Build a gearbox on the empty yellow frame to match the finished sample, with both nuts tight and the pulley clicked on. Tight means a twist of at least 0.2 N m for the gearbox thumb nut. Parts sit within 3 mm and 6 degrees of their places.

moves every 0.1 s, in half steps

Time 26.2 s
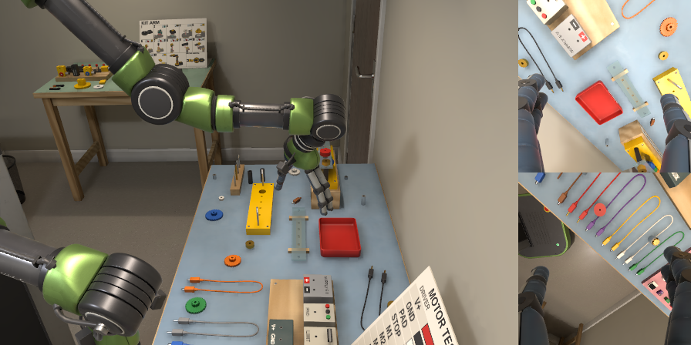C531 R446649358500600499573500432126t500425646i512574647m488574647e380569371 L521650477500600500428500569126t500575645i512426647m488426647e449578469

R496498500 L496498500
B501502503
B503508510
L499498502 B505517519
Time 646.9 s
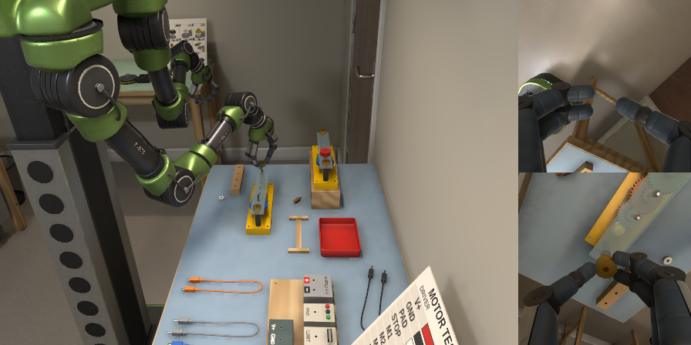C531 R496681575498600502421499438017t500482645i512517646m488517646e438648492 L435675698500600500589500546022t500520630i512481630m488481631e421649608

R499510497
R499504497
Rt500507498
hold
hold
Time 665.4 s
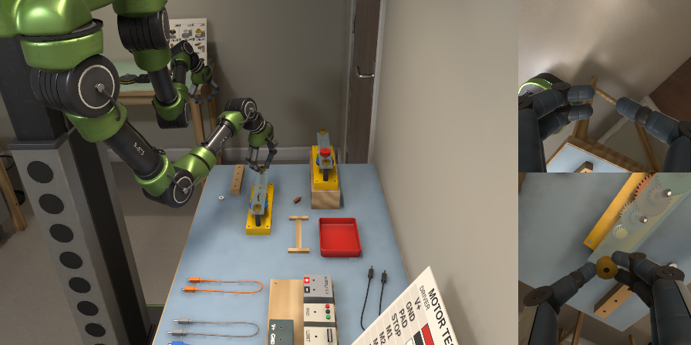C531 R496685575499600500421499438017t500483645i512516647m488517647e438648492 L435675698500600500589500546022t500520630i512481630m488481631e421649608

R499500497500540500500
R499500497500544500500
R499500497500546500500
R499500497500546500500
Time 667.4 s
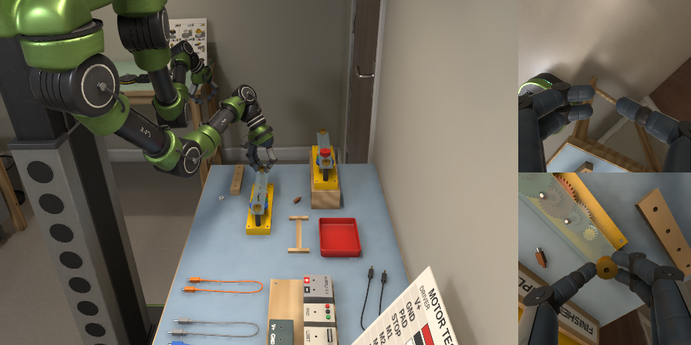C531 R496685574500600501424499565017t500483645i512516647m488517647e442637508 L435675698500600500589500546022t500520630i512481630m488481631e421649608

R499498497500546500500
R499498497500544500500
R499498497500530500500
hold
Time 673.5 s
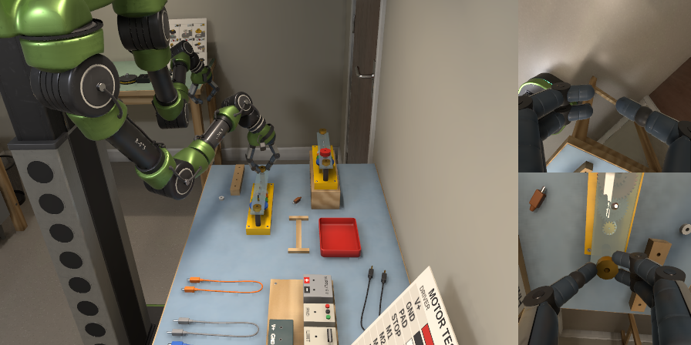C531 R496685575499600501401499488017t500483644i512517646m488518647e438646497 L435675698500600500589500546022t500520630i512481630m488481631e421649608

R499498497498546499500
R499498497500546500500
R499498497501546498500
R499498497501544498500
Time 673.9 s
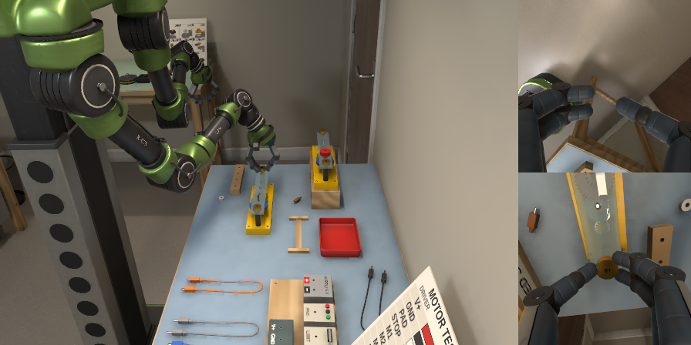C531 R496685574499600501401499515017t500483644i512517646m488518647e439643501 L435675698500600500589500546022t500520630i512481630m488481631e421649608

R499498497498544499500
R499498497500546500500
R499498497500546500500
R499500497500546500500
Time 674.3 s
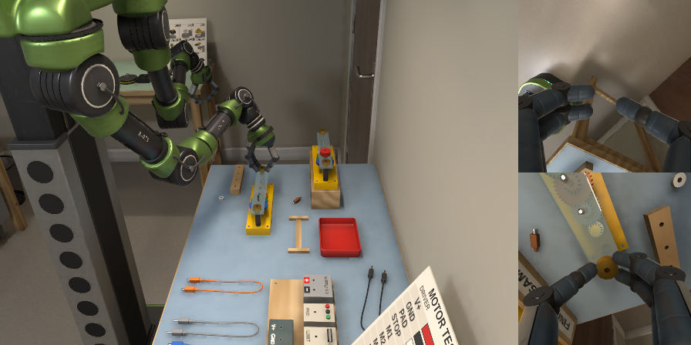C531 R496685574500600502409499542017t500483644i512517646m488518647e440641504 L435675698500600500589500546022t500520630i512481630m488481631e421649608

R498498499500546500500
R498498499498546499500
R498498499498546499500
R496498498500544500500
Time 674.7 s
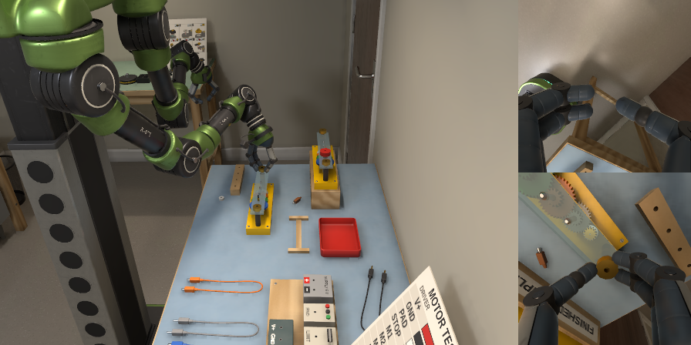C531 R496685574500600501424500565017t500483644i512517646m488518647e442637508 L435675698500600500589500546022t500520630i512481630m488481631e421649608

R496498498500544500500
R496498498500542500500
R498498499500530500500
R499498497500516500500
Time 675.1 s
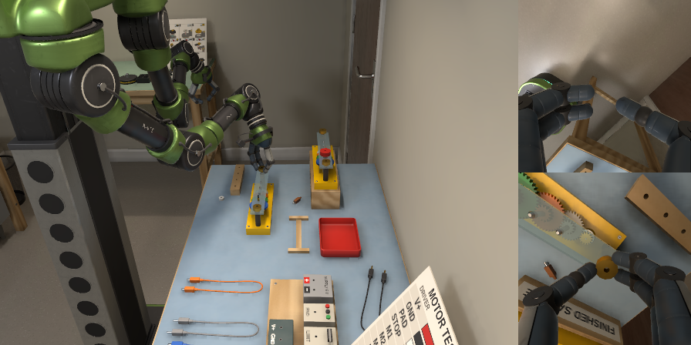C531 R496685574501600501440500580017t500483644i512517646m488517646e444634511 L435675698500600500589500546022t500520630i512481630m488481631e421649608

hold
hold
hold
R498498499500484500500t500504499i500497499m500497499
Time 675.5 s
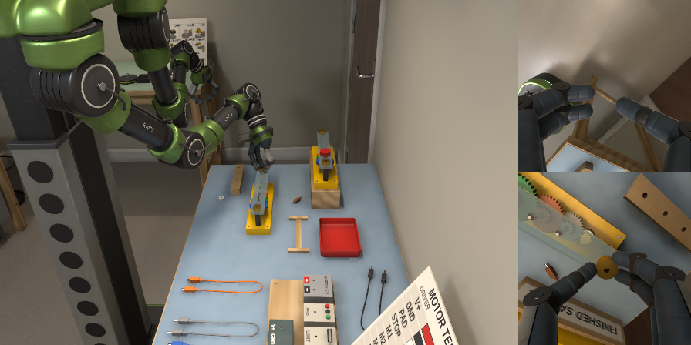C531 R496685574500600501441500581017t500483644i512517646m488517646e445633512 L435675698500600500589500546022t500520630i512481630m488481631e421649608

R500498500500470500500t500499500i500499500m500499500
R499498497500458500500t500498500i500501500m500502500
R499500497500456500500t500497500i500503500m500503500
R499500497500454500500t500497500i500504500m500505500
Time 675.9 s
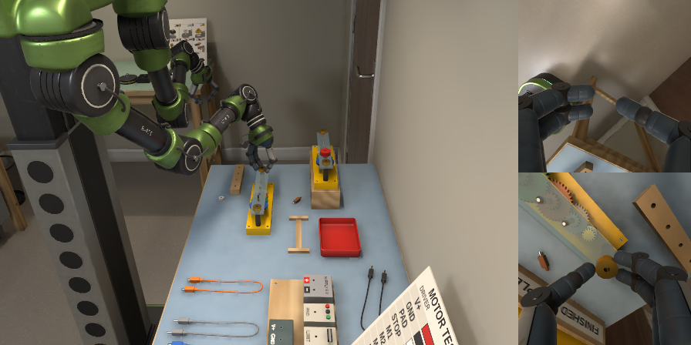C531 R496685574500600501423499564022t500480645i512520647m488520647e443636509 L435675698500600500589500546022t500520630i512481630m488481631e421649608

R500500500500454500500t500497500
R500498500500454500500m500503500
R500498500500454500500t500498500i500502500
R498498499501454498500t500498501
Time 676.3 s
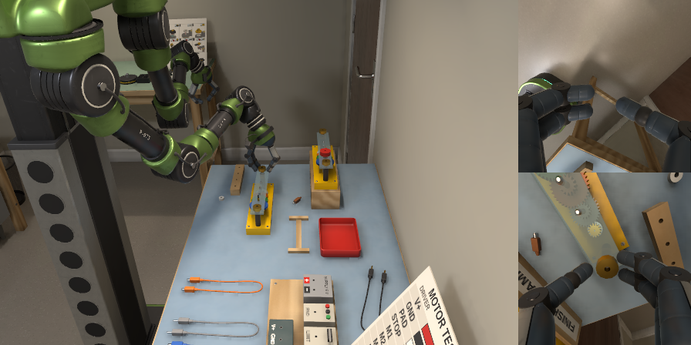C531 R497685574499600500409499541028t500477645i512522647m488523647e441639506 L435675698500600500589500546022t500520630i512481630m488481631e421649608

R498498499501454498500
R498500499500454500500
R498498499500456500500t500499500
R501498498500456500500
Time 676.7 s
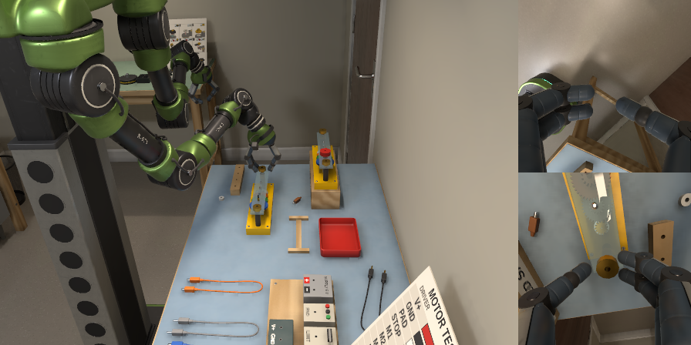C531 R497685575499600500401499514030t500476646i512523647m488523647e439642502 L435675698500600500589500546022t500520630i512481630m488481631e421649608

R499498497500456500500
R499498497501454498500
R498500499502454501500
R498498499502454501500
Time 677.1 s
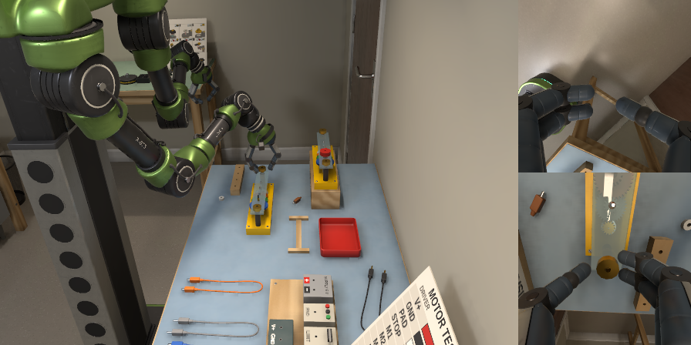C531 R497685575499600500401499486031t500476645i512523647m488523647e438645498 L435675698500600500589500546022t500520630i512481630m488481631e421649608

R498498499502456501500
R498500499501456498500
R498500499501454498500
R496500498500454500500
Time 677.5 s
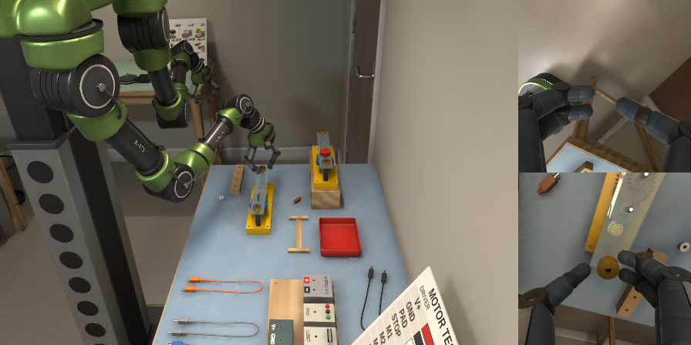C531 R497685575499600500408499460031t500475645i512523647m488523647e438647495 L435675698500600500589500546022t500520630i512481630m488481631e421649608

R496498498500454500500
R498498499502456501500
R500498500502458501500
R498498499502470501500
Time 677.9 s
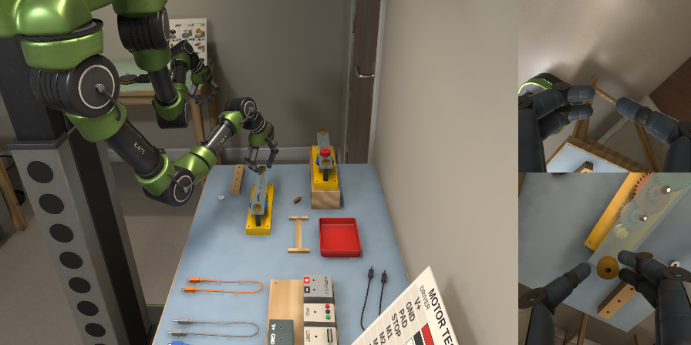C531 R497685575499600500422499438031t500475645i512523647m488523647e438648493 L435675698500600500589500546022t500520630i512481630m488481631e421649608

hold
hold
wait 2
Rt500505500i500495500m500495500
hold
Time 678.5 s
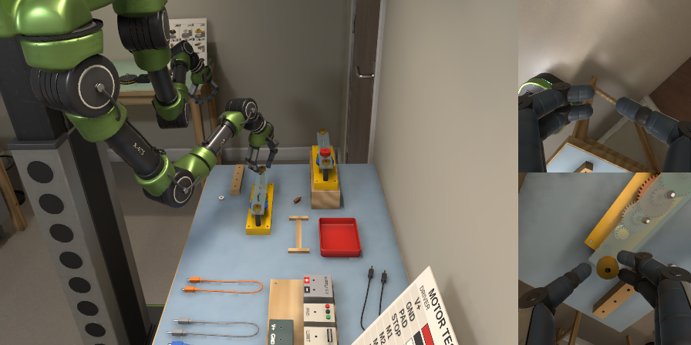C531 R497685575499600500425499434026t500478645i512521647m488521647e438648492 L435675698500600500589500546022t500520630i512481630m488481631e421649608

Rt500505500i500495500m500495500
Rt500505500i500495500m500495500
Rt500505500i500499500m500500499
Rt500505500
Rt500502499i500497499m500497499
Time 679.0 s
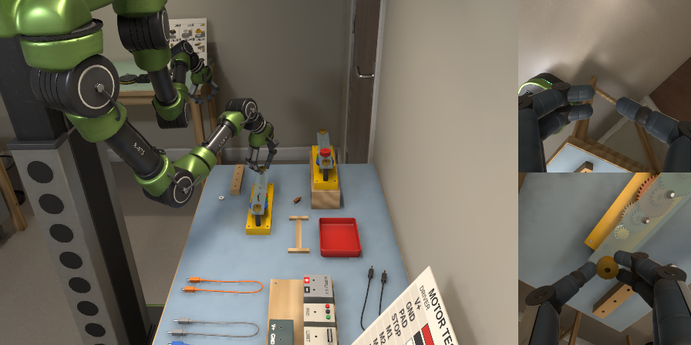C531 R497685575499600500424499434019t500483646i512519647m488520646e438648492 L435675698500600500589500546022t500520630i512481630m488481631e421649608

Rt500504498i500493498m500493499
Rt500507497i500491497m500490498
Ri500491497
hold
Rm500493498
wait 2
R501498498500514500500
R501498498500530500500
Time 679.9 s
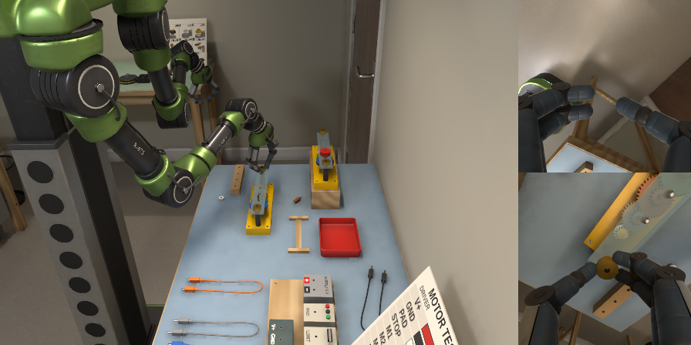C531 R496685575499600500423499436017t500484645i512517647m488518647e438648492 L435675698500600500589500546022t500520630i512481630m488481631e421649608

R501500498498542499500
R501500498499546497500
R499498497501546498500
R499498497501546498500
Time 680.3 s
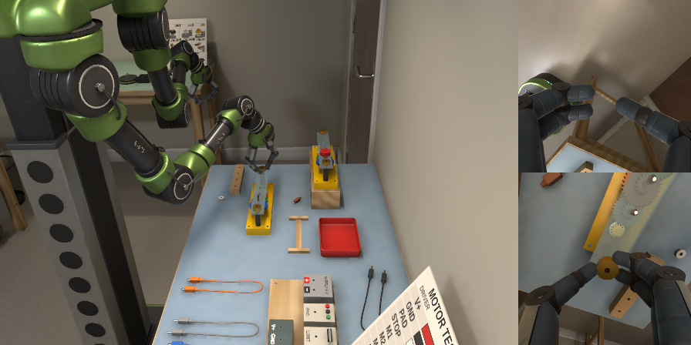C531 R497685575499600500410499457017t500484645i512517647m488518647e438647494 L435675698500600500589500546022t500520630i512481630m488481631e421649608

R499500497500546500500
R499500497500546500500
R499498497500546500500
R499498497498546499500
